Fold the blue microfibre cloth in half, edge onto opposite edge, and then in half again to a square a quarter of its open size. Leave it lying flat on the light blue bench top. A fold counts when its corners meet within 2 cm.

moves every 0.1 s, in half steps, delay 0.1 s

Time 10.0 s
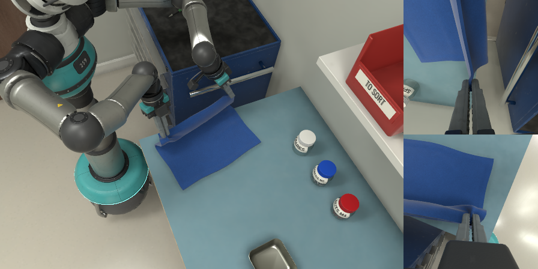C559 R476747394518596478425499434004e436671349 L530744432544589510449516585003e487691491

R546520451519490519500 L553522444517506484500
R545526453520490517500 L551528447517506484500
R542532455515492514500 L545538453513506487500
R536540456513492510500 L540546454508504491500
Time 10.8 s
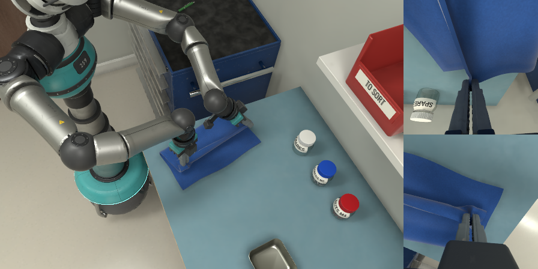C559 R491762376501600499432500427004e434684345 L546761413556580520456509589003e484699461

R504516490502498501500 L505518491
L502506497
hold
hold
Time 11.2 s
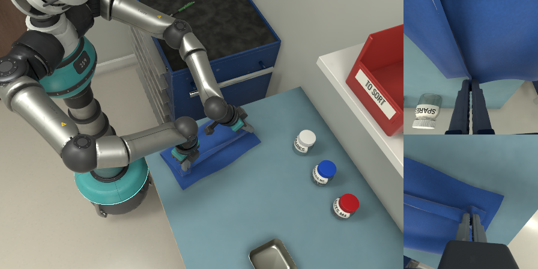C559 R492764375500600500433500426004e434685345 L546764412556580520456508590003e483700459

R498500499 L506500487488502500500
R495500497 L513500475477504503500
R495500497 L515500472473504502500
R496500495500500500514 L514500473475502503511
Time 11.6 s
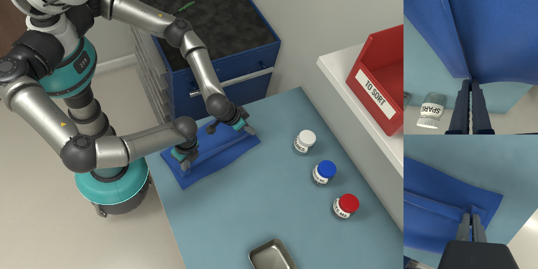C559 R491764375500600500433500426004e433685344 L548764407556583508458520588003e484701461

R498500496500500500510 L509500482485502502500
R498500499
hold
hold
hold
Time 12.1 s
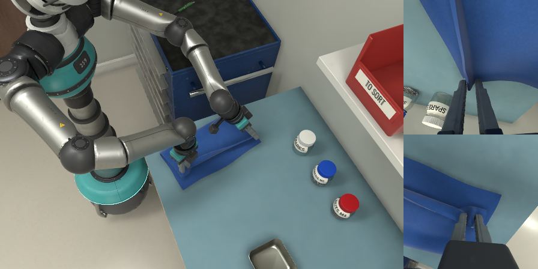C559 R491764375500600500433500426014e433685344 L550764405555583502458525587014e484701462

hold
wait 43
R500500500500500500516 L501500498500500500521
L507498488
R500498500500500500521 L515496476498500499517
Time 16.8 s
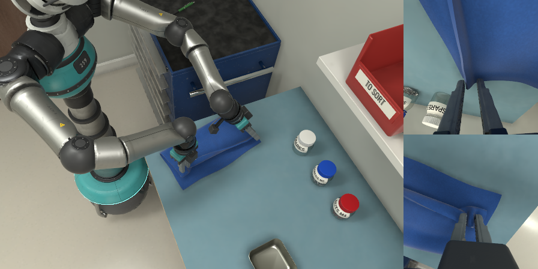C559 R491764375500600500433500426023e433685344 L550763404555584502458525587029e484701460

R500492500 L519492469495500497500
R500486500500500500508 L521490470493500493500
R500484500 L522490471491500492500
R500478500 L521486473491498492503
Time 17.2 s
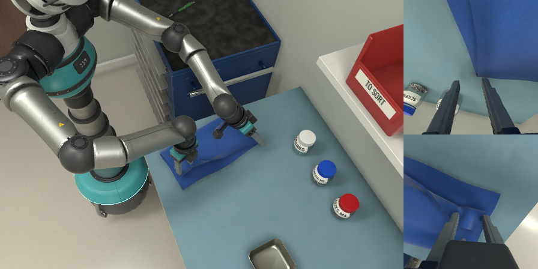C559 R491761375500600500433500426040e433684344 L554762398558581498459531586037e481700454

R501450498500502500500e498466499 L517464475498492485500
R497424493500506500500 L512442481499484478503
R477420469500520500500 L503450495477474491500
R453432443500532500500 L494474510455466508500
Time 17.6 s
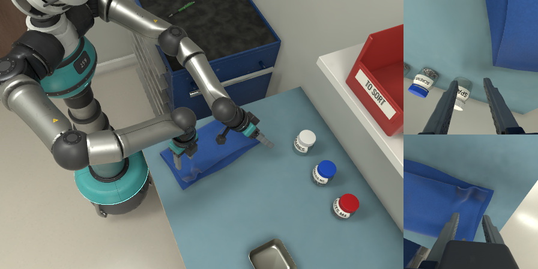C559 R489748372501600500428500431040e429676341 L557753394565576499453542578043e481697451

R438448425502532501500 L489486522448466515500
R432464416501528503500 L485492521454470514505
R429472409499526502500 L486496522459474513500
R429476409499524502500 L485498524461476514500
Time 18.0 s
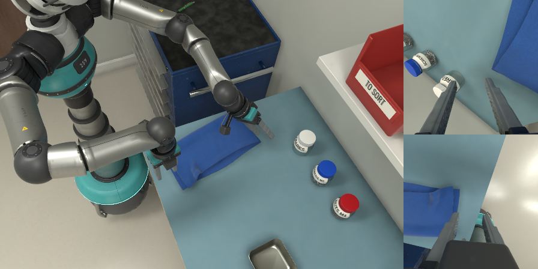C559 R475738354501600500414500449040e411673330 L554750399559580487433558546048e485699466

R428478411500524500500 L484498526461476514500
R428478411500526500500e416498477 L482500526459472513503
R430476412499528502500 L480502525458466519500
R433474414499528502500 L481502528455460527500
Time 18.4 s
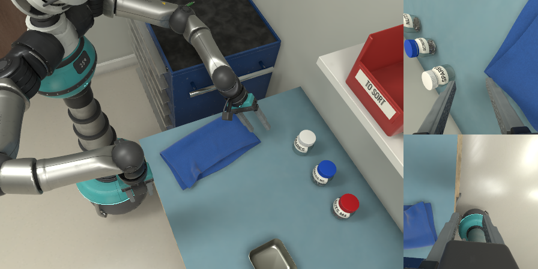C559 R459733334501600500406501467040e392673324 L550750404554580474420558512051e486702480

R437476419499526502500 L479508530457454539500
R440476426499524502500 L477516530458448549500
R442478429499524502500 L477524530460446553500
R448480435500524500500 L474528531461446551500
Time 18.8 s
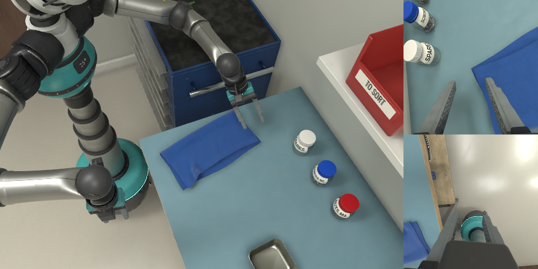C559 R448729319500600500402500483040e381675323 L546752410540585466409531470051e484705486

R455482444500520500500 L477528530465452546500
R464488455499516502500 L481524523470462538500
R481494474499510502500 L489514514484478523500
R494498491 L497506505495492509500
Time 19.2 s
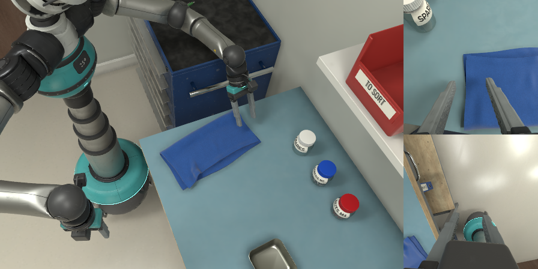C559 R439725308500600500400500497040e373677324 L542757416525586456421492440051e482710492

hold
hold
R527512528498488499506
R557524556497474498500
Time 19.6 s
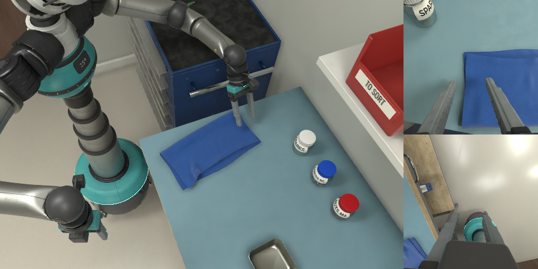C559 R440726310501600500400501494044e374677323 L542758416524586455422490438051e481711493

R574532574494466499500e548486499
R577536580495464497503 L500500500
R577536580495464497500
R577540580495464497503
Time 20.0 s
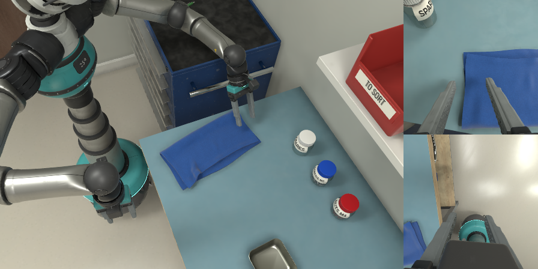C559 R457734327502600496405501468049e387674324 L541758416524586455422490439051e481710493

R579540581493462496500
R579540581493464496500e585498519
R580536580496470495500e589498527
R580534580498478496500e590500534
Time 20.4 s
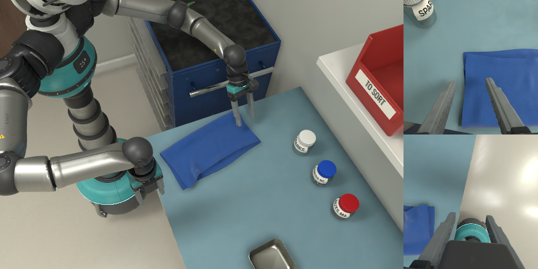C559 R472741342506600492415500447052e401674326 L542758416524586456422490439051e481711493

R579532581498482499500e592506542
R580532584498484499500
R581534582498484496500
R573542576498482496500
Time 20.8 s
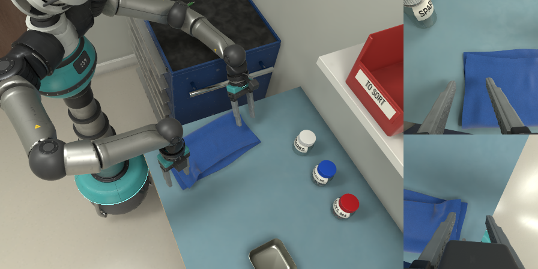C559 R491750363508599491424500435052e426677339 L542758416524586455422490439051e481711493

R554556554497484498500
R531568530497486498500
R512564512
R502548501
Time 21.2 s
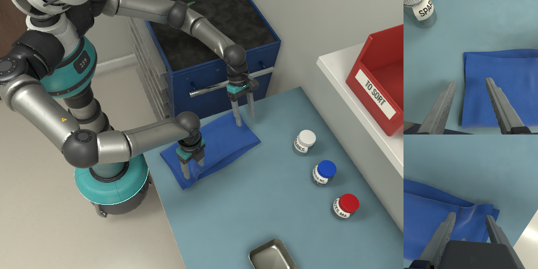C559 R499763371510599490431500427052e435684347 L542758416524586455422490439051e481711493

R499536497
R500526500
R500514500
hold
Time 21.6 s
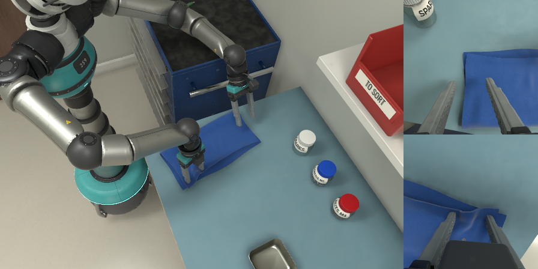C559 R499768371510599490431500428052e436687347 L541758416524586455422490439051e481711493

hold
R497506501502504501505
R496504500502508501509
R494506499500510500500
R492506498499510502514
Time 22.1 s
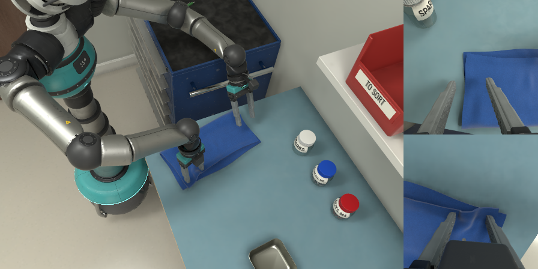C559 R499768371510599490429501430052e435687347 L542758416524586455422490439051e481711493

R490506496499510502500
R492506498500510500500
hold
R494506499
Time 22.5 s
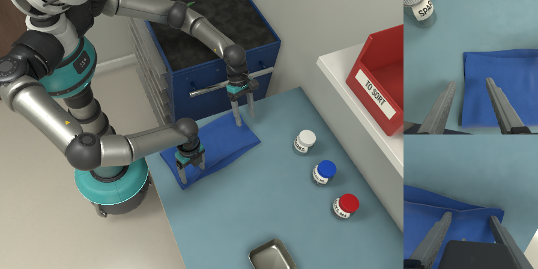C559 R498768371510599490424501434066e435687346 L542758416524586455422490439051e481711493

hold
hold
R493474496
R486440492501502503500
R472414473502506501500
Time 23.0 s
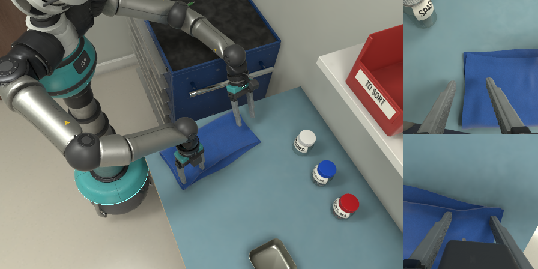C559 R497764370510599489424500435066e434683345 L542758416524586455422490439051e481711493

R451410454503512502500
R433422433503514502500e426454445
R423438420503514502500
R418450412503514502500
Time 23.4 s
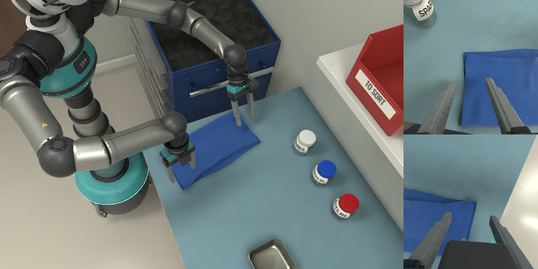C559 R486746359508599490419501441066e418674333 L542758416524586455422490439051e481710493

R417458409503514502500
R416460408502516504500
R416462408502516504500
R416462411503520502500
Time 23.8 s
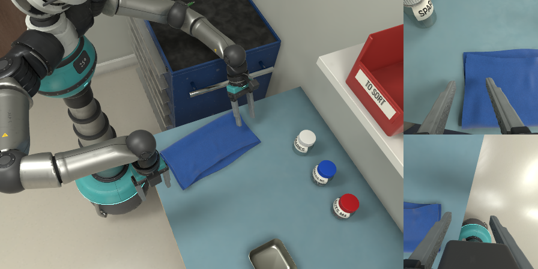C559 R468737339506599492413502451066e396674325 L542758416524586455422490439051e481710493

R414462410503524502500
R414464410505526503500
R416468411505524503500
R424474421502522504500
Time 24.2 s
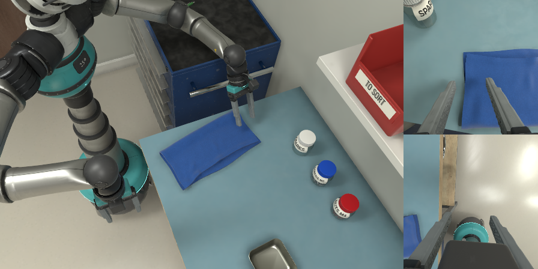C559 R449729319504600495406502467066e377676323 L542758416524586455422490439051e481710493

R436480435502518504500
R466488463501510503500
R490496487
hold
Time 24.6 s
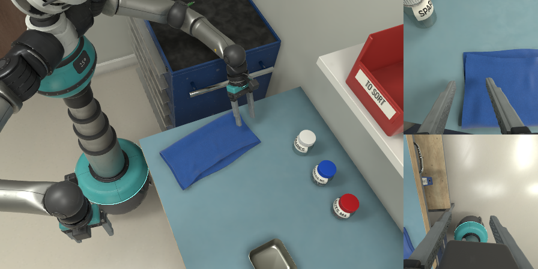C559 R438725308502600497403501477066e371677324 L541758416524586455422490439051e481710493

R502500501500500500500
hold
R500502500 L498504499
L494520499500504500500
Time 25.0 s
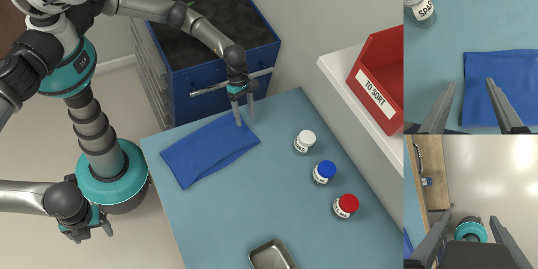C559 R439725308502600496403501477066e372677324 L542758416524586455422490439051e481711493

L488538497500506500500
L492542498500506500500
L498536499
L500530500
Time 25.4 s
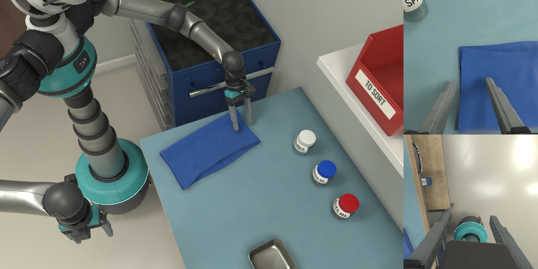C559 R438725308502600496403501477066e372677324 L540765416522586455419490442051e480713492

L497522501
L500512500
hold
hold
L495510497501500503490
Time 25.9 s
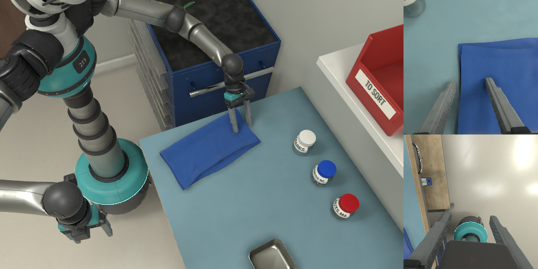C559 R438725308502600496403501477066e372677324 L540768416523586454420490441051e480714492

L491508495497500505480
L486508492496500507500
L485508491496500507490
L486508492496502510490
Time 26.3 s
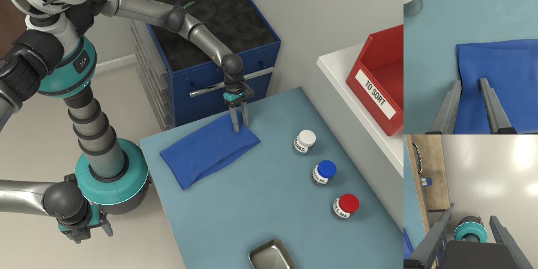C559 R438725308502600496403501477066e372677324 L539767415521585452420487441032e479715492

L485508491493502515490
L482508487490502517490
L482508487490500517490
L481510486492500514490
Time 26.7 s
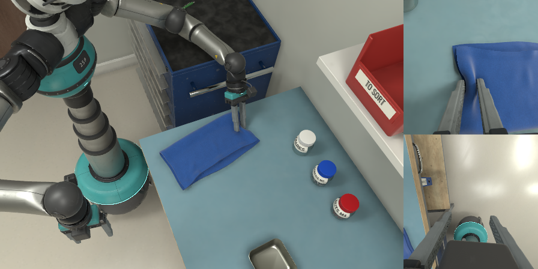C559 R438725308502600496403501477066e372677324 L537767413512584447422475443014e479715491

R501500498 L482510487497502505493
L486510489499502502494
hold
hold
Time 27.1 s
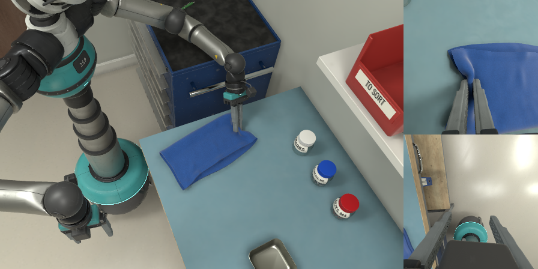C559 R438725308502600496403501477066e372677324 L535767412511583445422473443008e479716491

L494476494
L495444492
L500418493504500498500e512474503
Re499494502 L491414492507500493500
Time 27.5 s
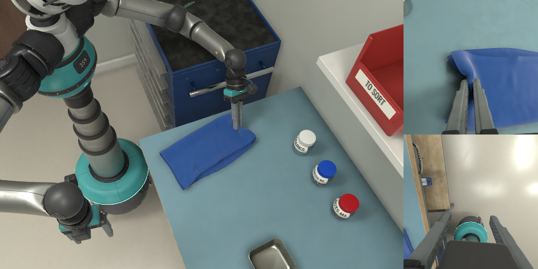C559 R439725308502600496403501477066e372678324 L535757411511584446422474443008e481712492

L468430476512500484500
L443452458517500475500
L429474447521500473500
L427488443521500473500
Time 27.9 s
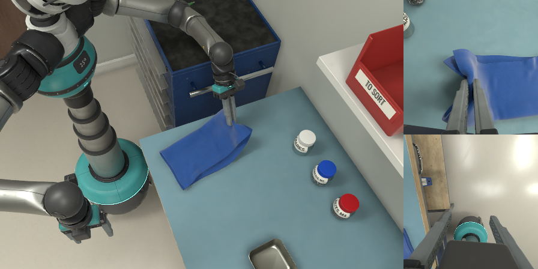C559 R438725308502600496403501477066e372677324 L524746404525587456419494441008e483709490

L430494445517500475500
L438498452514500481500
L463498473509500489500
L487500490
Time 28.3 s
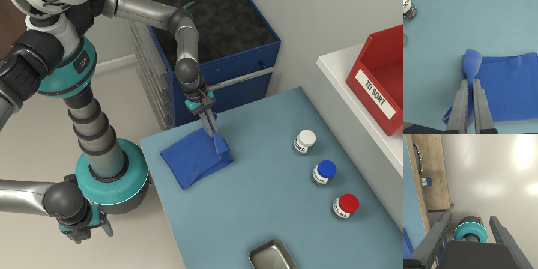C559 R438725308502600496403501477066e372677324 L512745394538586466420512441007e483709481

hold
hold
hold
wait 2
L500500500501500498500
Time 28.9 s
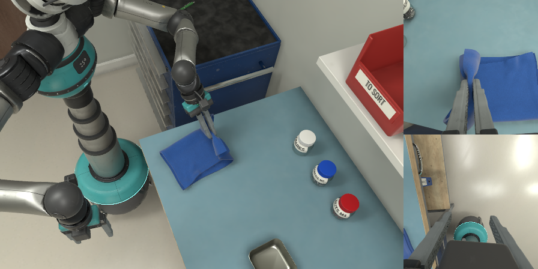C559 R438725308502600496403501477066e371677324 L511745394537586466420511442007e483709480

L497500498502500497500
L479504485507500488500
L461510471515500479500
L454514465519500472500
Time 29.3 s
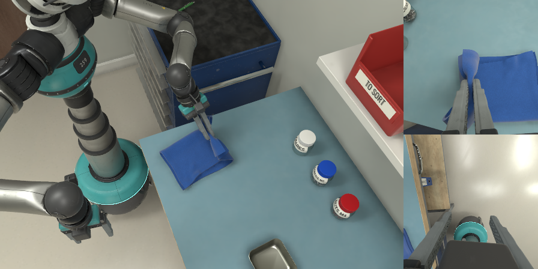C559 R439725308502600496403501477066e372677324 L507746391544585471421522443007e483709475

L455518466519500472500e492498429
L457530467516500477500e492486432
L457540467513500482500e492476432
L461546471511500486500e490480440
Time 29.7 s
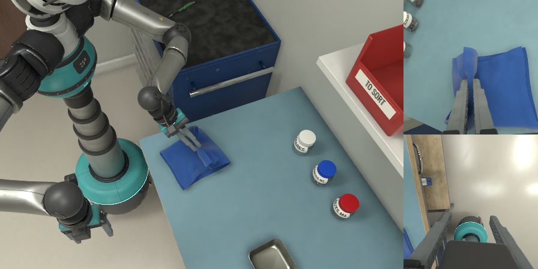C559 R439725308502600496403501477066e372677324 L497752383559579481427542447007e481707460

L467550477509500489500e487486448
L475544483505500491500e488486458
L484534488503500495500e491488469
L491518495e495494485
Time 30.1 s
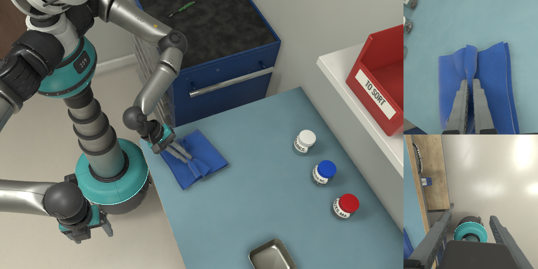C559 R438725308502600496403501477066e372677324 L492762379564575485430550449007e479704450

hold
L500500500
hold
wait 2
L491500495
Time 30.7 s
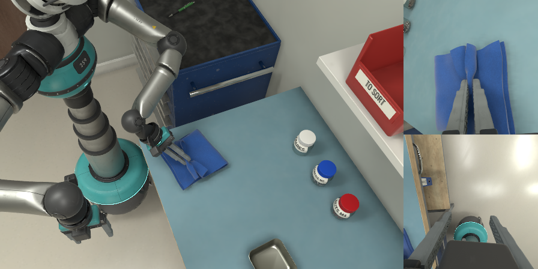C559 R439725308502600496403501477066e372677324 L492763379564575485430549449007e479704450

L484500488
L481500486
L482500487501500498509e492492479
L489500491e495490485
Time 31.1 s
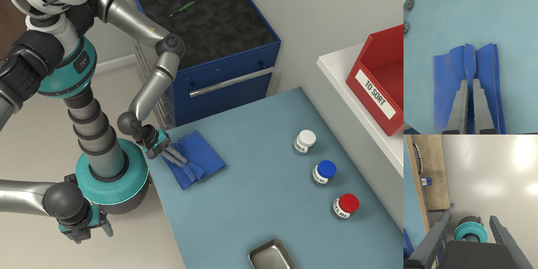C559 R438725308502600496403501477066e372677324 L488763376564575485430550449015e477704446

L495500497500500500500
hold
L502500501
hold
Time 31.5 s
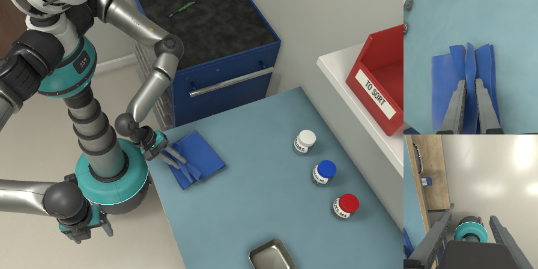C559 R439725308502600496403501477066e372677324 L487763376564575485430550449016e477703445

hold
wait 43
L498500499500500500519
L489496491
L475492483500500500526e490488475
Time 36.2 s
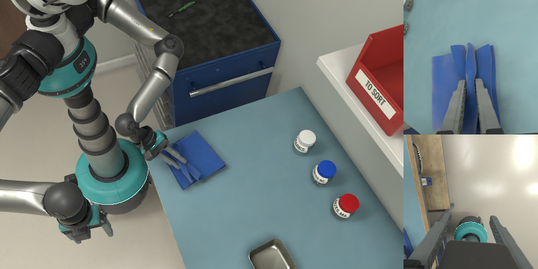C559 R439725308502600496403501477066e371677324 L487762375564575485430550449016e476703445

L459490470e481488462
L452484464500500500528
L451458465
L460436478501500503494e488452467
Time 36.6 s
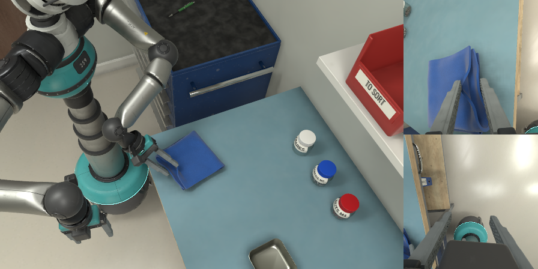C559 R438725308502600496403501477066e372677324 L478759369564575485430550449037e473701438

L480454525503500514487e520454513
L501486575507500523475e547480562
L514502603507500528500e557496594
L514510600506500525486e549500596
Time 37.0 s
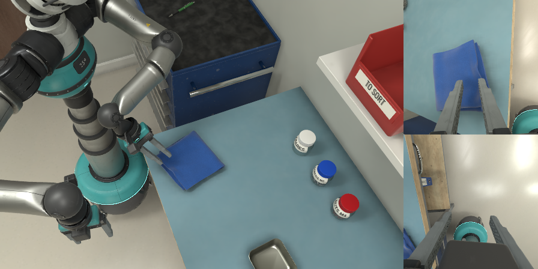C559 R439725308502600496403501477066e371677324 L476751381553584487423541451017e479694446

L504538570506498518500
L495564539504498509500
L495568516
L497546505
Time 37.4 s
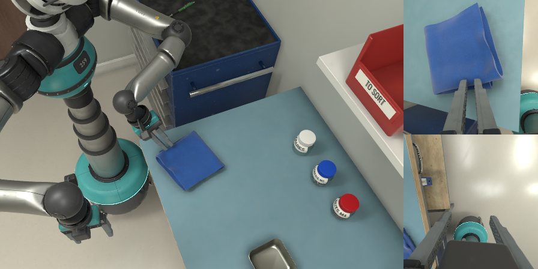C559 R439725308502600496403501477066e372677324 L476762391546588490420536451012e482699455

L500492500
L502440501499500502507
L507416511499490506500
L511418528498482511511
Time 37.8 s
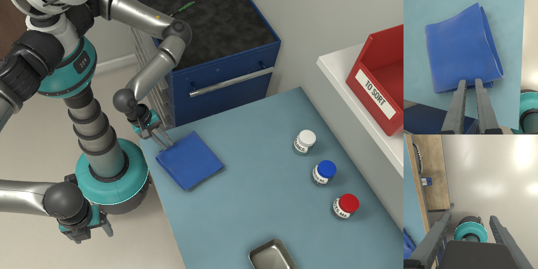C559 R438725308502600496403501477066e372677324 L476756391545588489420535450018e483697455

L522430549500478512500e518442539
L531442568500476512506e521442565
L534452579497476512500
L534460586498476511506
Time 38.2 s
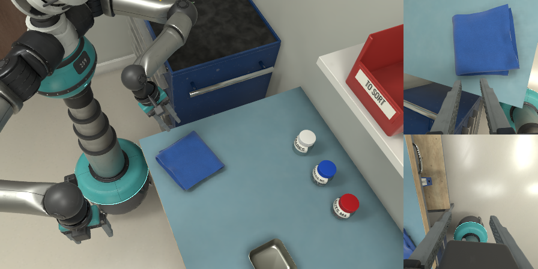C559 R438725308502600496403501477066e372677324 L482740405538592496428526436031e488685470

L535466587500478512500
L537470586500478512500
L537472589500476512500
L534472589499474513500
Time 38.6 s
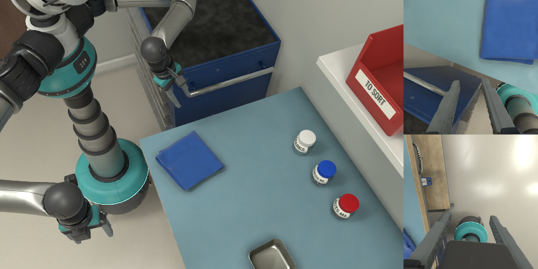C559 R439725308502600496403501477066e372677324 L489734422531595500437521425037e488683485

L534474589498472515500
L534476589498472515506
L533478591499472513500
L532482590499472513500
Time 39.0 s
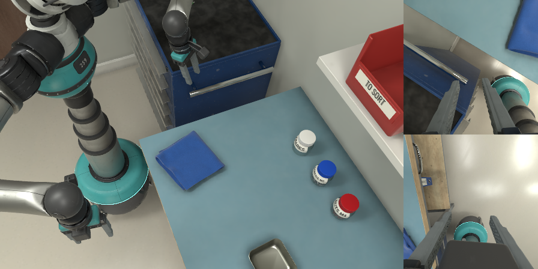C559 R439725308502600496403501477066e372677324 L497728442520598503452513413043e484682504

L530486589499472513497
L528490581500476512500
L516496550500486507500
hold
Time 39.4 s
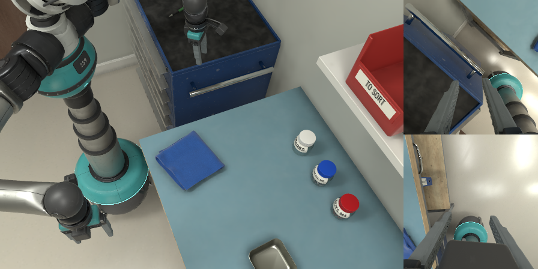C559 R438725308502600496403501477066e372677324 L503725460510599505468508406040e476681520

hold
hold
hold
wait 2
R515510537500488500503
